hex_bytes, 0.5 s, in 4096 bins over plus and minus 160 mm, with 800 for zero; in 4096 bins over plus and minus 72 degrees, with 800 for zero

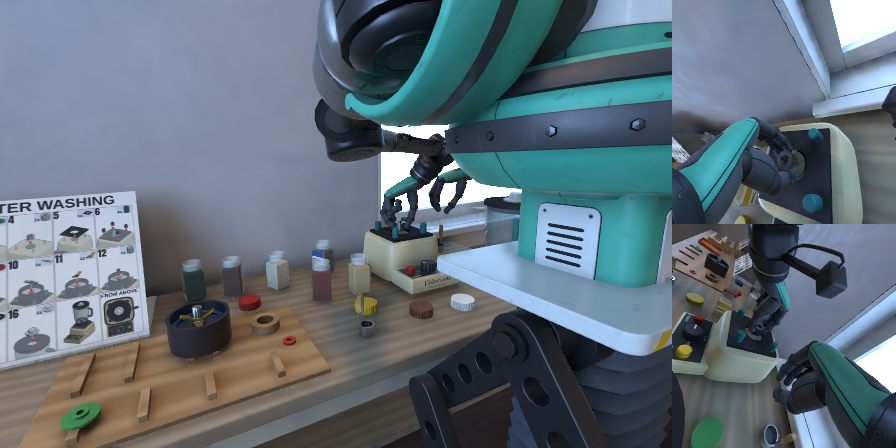R 306 193 942, -26 96 2, -96 -26 6, 10, tips 15 35 124, 21 59 125, 4 60 125, -12 60 122, -27 62 109. L 168 216 866, -1 100 0, 84 1 -55, 22, tips 14 -28 124, 24 -64 126, 5 -65 125, -10 -42 56, -22 -41 51. Base. Camera 343, -1 24 97, 100 3 0

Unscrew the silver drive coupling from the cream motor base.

800800800800800800E5E8008008008008008008008008008008008008008008008018018068078077FFBBC7C993F86181B75083380A77982D8067ED7EC800800800800800800
